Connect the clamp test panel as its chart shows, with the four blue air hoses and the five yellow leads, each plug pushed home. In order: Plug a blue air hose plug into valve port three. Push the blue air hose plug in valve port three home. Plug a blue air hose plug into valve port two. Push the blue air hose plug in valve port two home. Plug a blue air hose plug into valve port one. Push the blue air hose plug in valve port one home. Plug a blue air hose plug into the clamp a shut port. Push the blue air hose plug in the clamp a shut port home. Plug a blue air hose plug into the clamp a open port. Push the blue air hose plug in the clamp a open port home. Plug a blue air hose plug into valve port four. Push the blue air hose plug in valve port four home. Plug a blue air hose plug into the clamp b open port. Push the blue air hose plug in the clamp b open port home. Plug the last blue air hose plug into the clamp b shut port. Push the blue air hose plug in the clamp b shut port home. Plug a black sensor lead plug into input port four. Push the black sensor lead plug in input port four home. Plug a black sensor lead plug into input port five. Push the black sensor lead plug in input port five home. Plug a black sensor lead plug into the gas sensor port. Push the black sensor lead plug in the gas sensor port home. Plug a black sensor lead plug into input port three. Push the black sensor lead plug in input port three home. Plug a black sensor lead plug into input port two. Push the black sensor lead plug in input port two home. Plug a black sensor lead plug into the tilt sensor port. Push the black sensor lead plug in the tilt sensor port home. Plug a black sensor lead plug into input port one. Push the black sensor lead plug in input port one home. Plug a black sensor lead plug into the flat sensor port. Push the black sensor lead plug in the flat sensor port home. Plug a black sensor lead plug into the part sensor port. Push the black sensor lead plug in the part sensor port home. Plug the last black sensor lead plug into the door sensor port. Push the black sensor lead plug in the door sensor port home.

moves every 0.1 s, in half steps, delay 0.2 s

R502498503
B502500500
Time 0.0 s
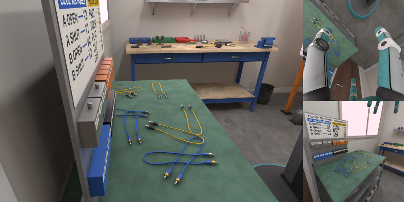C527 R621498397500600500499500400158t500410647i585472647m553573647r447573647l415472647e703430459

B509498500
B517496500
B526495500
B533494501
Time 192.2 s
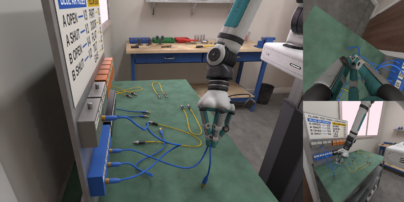C527 R549598365488586451403501525000t500494649i509496652m506506651r497504650l492497651e600453418

R494546551507496502500l546516461
R493546549507498502500l546516461
R493544543506500501500l546516461
R494542535l546516461
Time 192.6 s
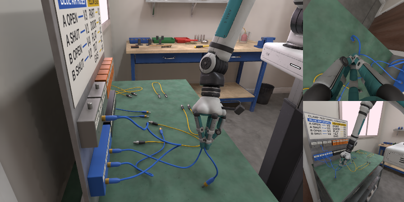C527 R547607375490589455402499520000t500494649i509495652m506506651r497504650l492497651e594458420

R496540531503502500500l546516461
R497538528l546516461
R497536525503500500500l546516461
R499534521l546516461
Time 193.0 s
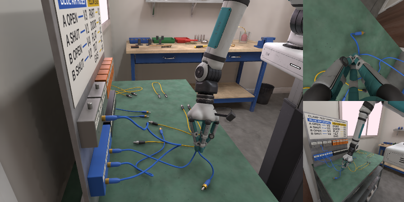C527 R546617382490590457402499521000t500494649i509495652m506506651r497504650l492497651e588465422

R499532518503500500500l546516461
R498528517l546516461
R498522514501500502500l546516461
R501512507l546516461
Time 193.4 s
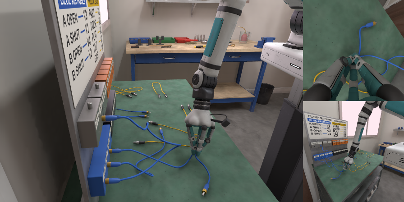C527 R545625386490591459402499521000t500494649i509495652m506506651r497504650l492497651e583471423

R501504502l546516461
R501500502l546516461
Rl546516461
Rl546516461
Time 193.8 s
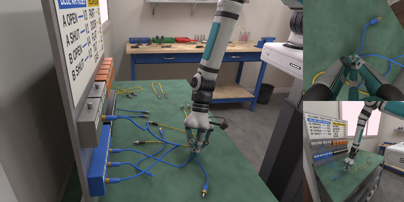C527 R544628388489591459402498521000t500494649i509495652m506506651r497504650l492497651e581474423

Rl546516461
Rl546516461
Rl546516461
Rl546516461
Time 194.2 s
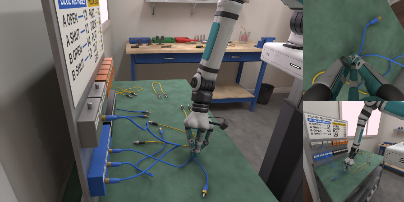C527 R544628388489591459402498521000t500494649i509495652m506506651r497504650l492497651e581474423

Rl546516461
Rl546516461
Rl546516461
Rl546516461
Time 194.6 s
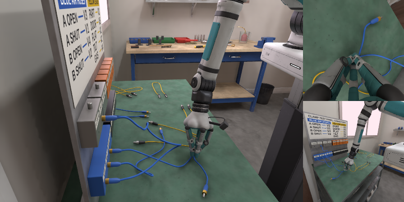C527 R544628388489591459402498521000t500494649i509495652m506506651r497504650l492497651e581474423

Rl546516461
Rl546516461
Rl546516461
Rl546516461
